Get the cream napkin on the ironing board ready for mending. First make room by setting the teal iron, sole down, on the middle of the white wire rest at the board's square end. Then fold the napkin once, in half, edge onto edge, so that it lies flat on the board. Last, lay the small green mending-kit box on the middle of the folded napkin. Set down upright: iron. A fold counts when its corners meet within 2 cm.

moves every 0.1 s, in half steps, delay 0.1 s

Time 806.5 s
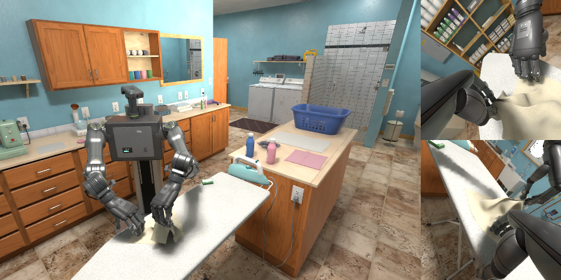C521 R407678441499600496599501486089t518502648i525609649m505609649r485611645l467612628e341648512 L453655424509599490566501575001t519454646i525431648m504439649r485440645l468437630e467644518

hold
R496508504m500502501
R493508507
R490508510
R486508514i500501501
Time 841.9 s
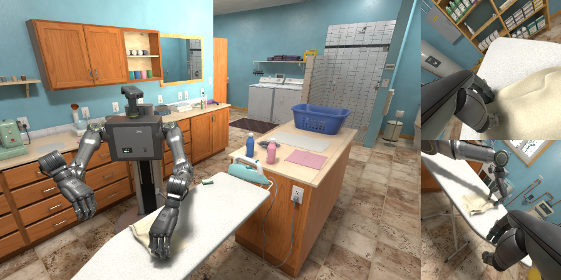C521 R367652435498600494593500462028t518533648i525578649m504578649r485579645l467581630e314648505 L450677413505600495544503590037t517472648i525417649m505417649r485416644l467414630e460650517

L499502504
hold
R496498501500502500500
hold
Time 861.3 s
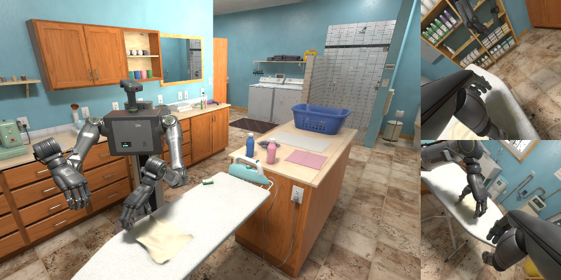C521 R364638435498600495590500456028t518533648i525578649m504578649r485579645l467581630e312636504 L417667444501600497566502575102t518504649i525384649m505384649r485384645l468385626e451665527

hold
R500496503
L499498501
hold
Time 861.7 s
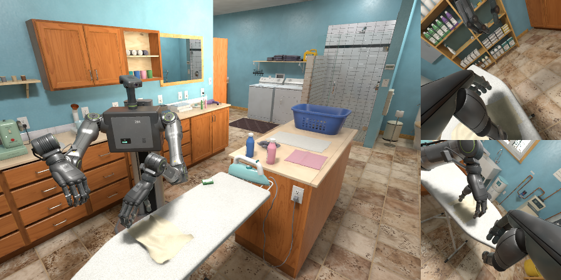C521 R365634435498600496590500456028t518533648i525578649m504578649r485579645l467581630e312632505 L417663444501600497566501575102t518504649i525384649m505384649r485384645l468385626e450660527

hold
L501498501500496500500t500502500i500498500m500498501r500498500l499497499
L503498497503490500500t500506499i500496500m500494500r500494500l499495497
L507500493504482499500t500508498i500492499m500492500r500492500l499493496
L510502487507474499500r500493500
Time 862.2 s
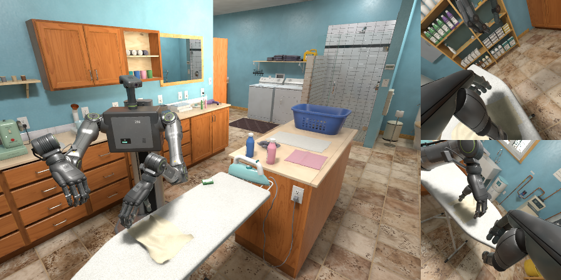C521 R365634435498600495590500456028t518533648i525578649m504578649r485579645l467581630e312632505 L417663443501600497564501577107t518507648i525382649m505382649r485381645l467382625e450660527

L514504486508464497500l500499500
L517504483511458497500m500499500
L518504481511454497500l501500500
L520504480508452497500l500499499
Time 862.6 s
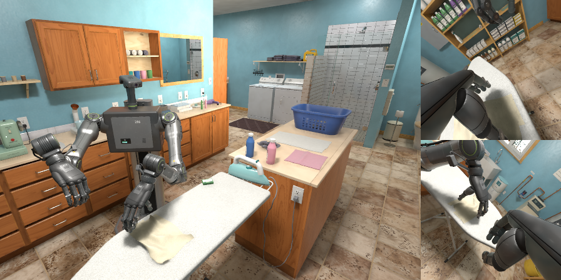C521 R365634435498600495590500456028t518533648i525578649m504578649r485579645l467581630e312632505 L419664441502600503550497587114t517513647i525376648m505376649r485374645l467378623e449659526

L520504480508452497500
L521504481506452497500
L522504483506452497500
L522504483504452496500
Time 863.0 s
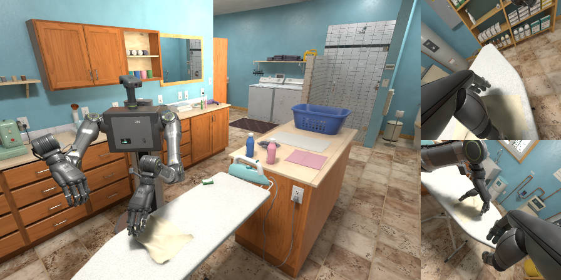C521 R365634435498600495590500456028t518533648i525578649m504578649r485579645l467581630e312632505 L423665438501600509524491597114t517513647i525376648m505376649r485374645l468381624e446657525

L522506483501450496500
L522504483500450494500
L524506484500452494500
L525504486499452496500
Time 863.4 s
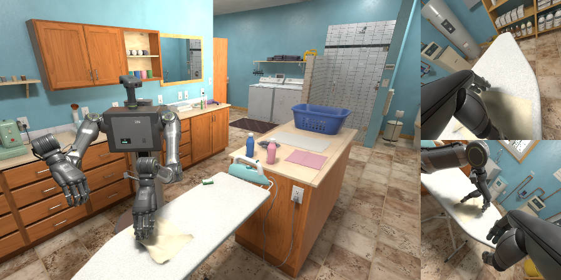C521 R365634435498600495590500456028t518533648i525578649m504578649r485579645l467581630e312632505 L426667435500599511496489599114t517513647i525376648m505376649r485374645l468381624e443656524

L527504487497452494500
L525504488494452494500
L525504488493452493500
L524504490493452493500
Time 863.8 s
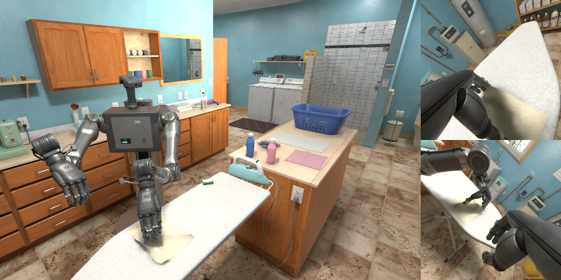C521 R365634435498600495590500456028t518533648i525578649m504578649r485579645l467581630e312632505 L431668432499599510469490595114t517513647i525376648m505376649r485374645l468381624e440655523

L527506490491452492500
L525504491490454493500
L524504493489458492500
L521504496490464493500
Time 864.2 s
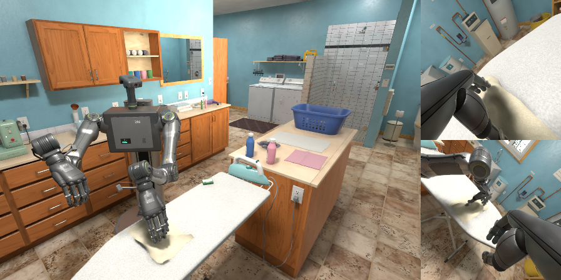C521 R365634435498600495590500456028t518533648i525578649m504578649r485579645l467581630e312632505 L435669430500600506444495583114t517513647i525376648m505376649r485374645l468381624e437655522

L517502497491472494500
L513502498494480494500
hold
L501498501499494499500
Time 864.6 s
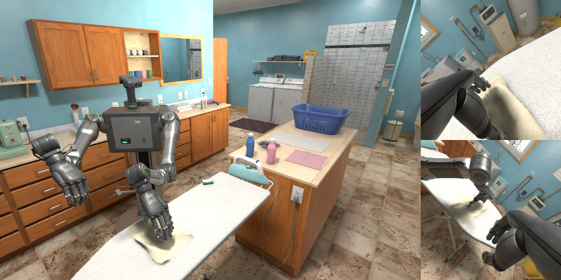C521 R365634435498600495590500456028t518533648i525578649m504578649r485579645l467581630e312632505 L439670428503600501430501571114t517513647i525376648m505376649r485374645l468381624e434655522

hold
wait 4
L501498501
hold
hold
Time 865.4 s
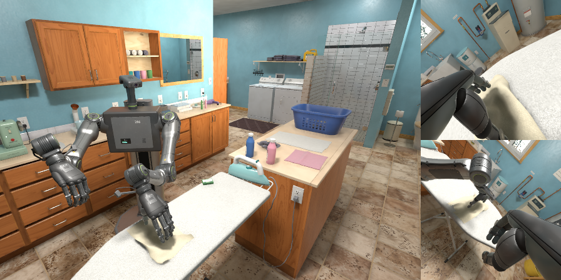C521 R365634435498600495590500456028t518533648i525578649m504578649r485579645l467581630e312632505 L439670428503600501428502569114t517513647i525376648m505376649r485374645l468381624e434655522

hold
L500498503
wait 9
L500502503
L499508501
L499520501
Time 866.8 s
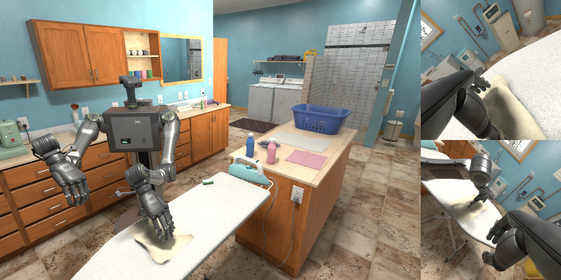C521 R365634435498600495590500456028t518533648i525578649m504578649r485579645l467581630e312632505 L439670428503600501428502569114t517513647i525376648m505376649r485374645l468381624e434655522

L499526501
L500532503
L500530503
L499524504
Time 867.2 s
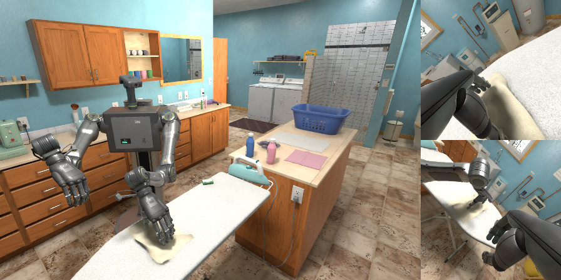C521 R365634435498600495590500456028t518533648i525578649m504578649r485579645l467581630e312632505 L439674428503600501428502569114t517513647i525376648m505376649r485374645l468381624e434657523

L499516504
hold
L500502503
hold
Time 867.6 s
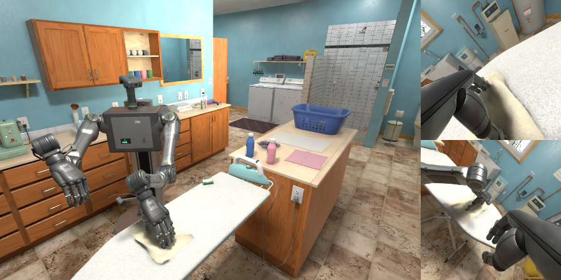C521 R365634435498600495590500456028t518533648i525578649m504578649r485579645l467581630e312632505 L439678428503600501428502569114t517513647i525376648m505376649r485374645l468381624e434659524

hold
hold
L499502501
L499506501
L500508503
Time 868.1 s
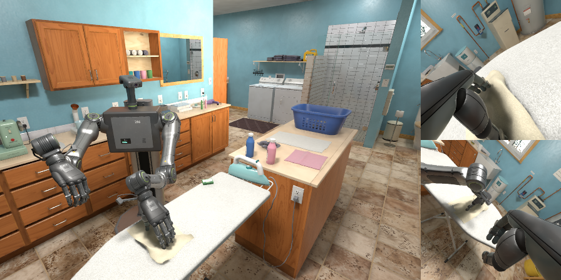C521 R365634435498600495590500456028t518533648i525578649m504578649r485579645l467581630e312632505 L439678428503600501428502569114t517513647i525376648m505376649r485374645l468381624e434659524

L500510503
Lt501500500
L500510503
hold
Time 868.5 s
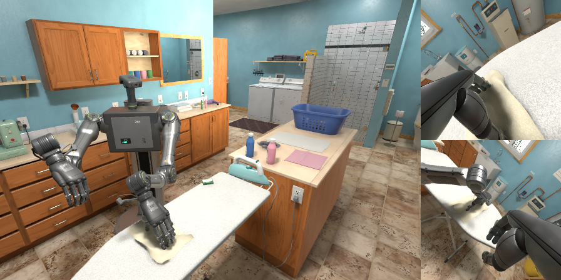C521 R364634435498600495590500456028t518533648i525578649m504578649r485579645l467581630e312632505 L439679428503600501428502570114t517513646i525376648m505376649r485374645l468381624e434659524

Lt502500500
Lm500499500
Lt502499500
hold
L500508503499500499500t502498500
L500508503t503496501
Lt503495501
Lt503495502m500499501
L497508500
L496510496t504495502
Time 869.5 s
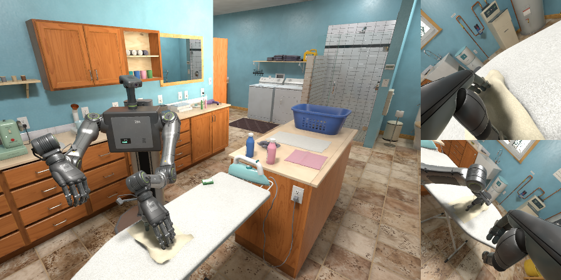C521 R364634435498600495590500456028t518533648i525578649m504578649r485579645l467581630e312632505 L439679428503600501428502570114t517513646i525376648m505375649r485374645l468381624e434659525

L490510490t504496501
L486510486
L480510480m501499500
L476510476t506496501
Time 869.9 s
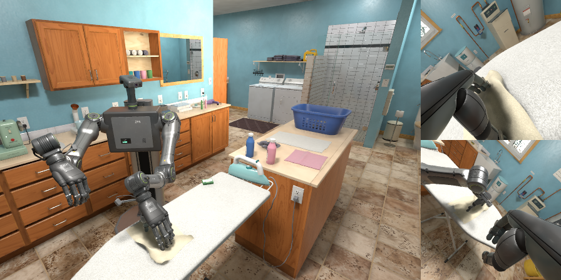C521 R365634435498600495590500456028t518533648i525578649m504578649r485579645l467581630e312632505 L438679426504600501428502570114t516512646i525376648m504374650r485374645l468381624e433658524

L474510475t507497501m502501500
L473510473
L473510476499500499500t508499501
L471510475
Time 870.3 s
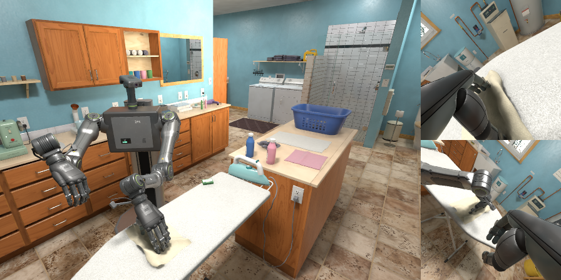C521 R365634435498600495590500456028t518533648i525578649m504578649r485579645l467581630e312632505 L435679422504600501428502570114t516510647i525376648m504374649r485374645l468380624e430653521

L471510475t509499501m501502500
L473510476
L476510479
L479510482
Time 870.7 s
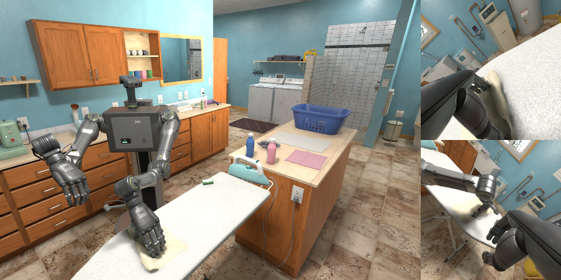C521 R364634435498600495590500456028t518533648i525578649m504578649r485579645l467581630e312632505 L431679418504600502429502570114t518512647i525376649m505375649r485374645l468380624e427648519

L483510486m501501500
L486510492
hold
hold
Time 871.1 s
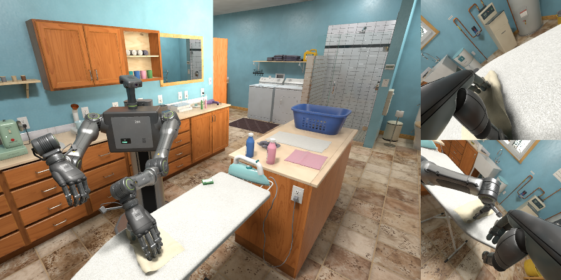C521 R364634435498600495590500456028t518533648i525578649m504578649r485579645l467581630e312632505 L428679415504600501429502570114t518512647i525376649m505375649r485374645l468380624e425643517

hold
Lt507497500i500499499
hold
hold
hold
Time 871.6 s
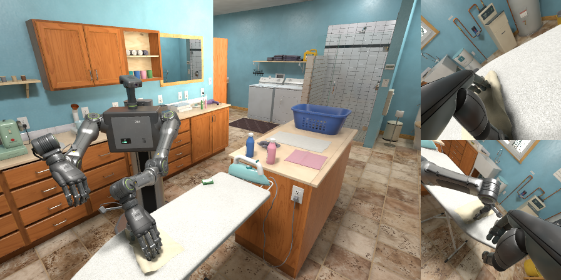C521 R365634435498600495590500456028t518533648i525578649m504578649r485579645l467581630e312632505 L428679415504600501429502570114t520512646i525376648m505375649r485374645l468380624e424643517

Lt504498501i500500501
Lt503497501i500501501
Lt503497501i500501501
Lt503496501m500501501
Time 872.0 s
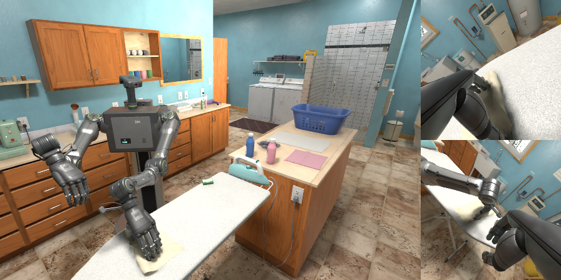C521 R364634435498600495590500456028t518533648i525578649m504578649r485579645l467581630e312632505 L428679415503600501429502570114t519512646i525376648m505375649r485374645l468380624e424643517

Lt503497501
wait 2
Lt503497500
Li501499499
hold
Li501498499
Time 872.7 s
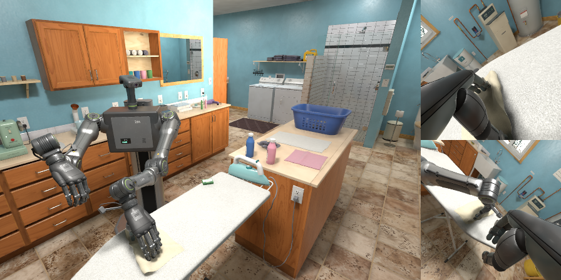C521 R364634435498600495590500456028t518533648i525578649m504578649r485579645l467581630e312632505 L428679415504600501429502570114t519511646i525377649m505375649r485374645l468380624e424643517

Li500496499m500502500
hold
Li500495498
hold
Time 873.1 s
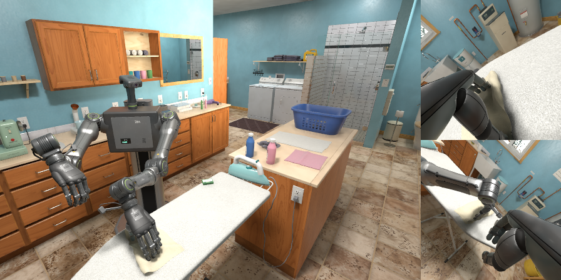C521 R364634435498600495590500456028t518533648i525578649m504578649r485579645l467581630e312632505 L428679415504600500428502570114t519511646i525377649m505375649r485374645l468380624e424643517

hold
hold
Li501495498
hold
hold
hold
Li500494498m501502501
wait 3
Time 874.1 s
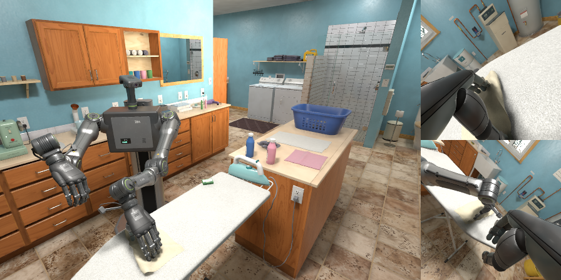C521 R364634435498600495590500456028t518533648i525578649m504578649r485579645l467581630e312632505 L428679415504600500428502570114t519511646i525373647m505375649r485374645l467380624e424643517

Li501500500
Li500501500m501502500
Li500501500
Li500502501
Li500502501
hold
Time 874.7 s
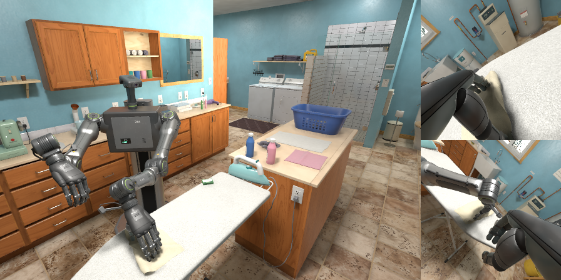C521 R364634435498600495590500456028t518533648i525578649m504578649r485579645l467581630e312632505 L428679415504600501428502570114t519511646i525373647m505375649r485374645l467380624e424643517

Li500502501
hold
hold
hold
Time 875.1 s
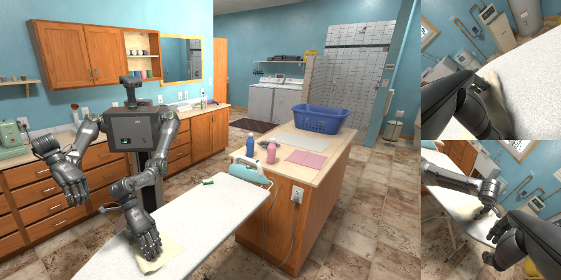C521 R364634435498600495590500456028t518533648i525578649m504578649r485579645l467581630e312632505 L428679415504600500428502570114t519511646i525376649m505375649r485374645l467379624e424643517

Lm500502501
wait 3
Lm500502500
hold
Li500499500
hold
hold
Li500499500
hold
hold
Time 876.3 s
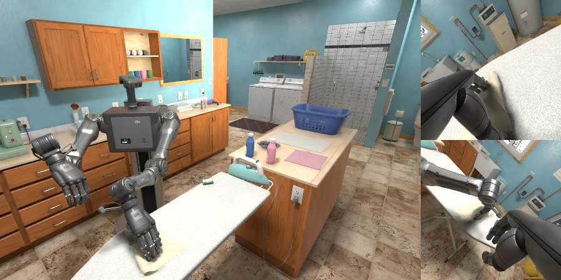C521 R364634435498600495590500456028t518533648i525578649m504578649r485579645l467581630e312632505 L428679415504600501429502570114t519511646i525375648m505375649r485374645l467379623e424643517

hold
hold
hold
hold
hold
Lm501502501
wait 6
Lt502497501
hold
Lm500502500
Lt502497501
Lm500502500
hold
Li500498499
hold
hold
hold
hold
Li500496499
L499510501
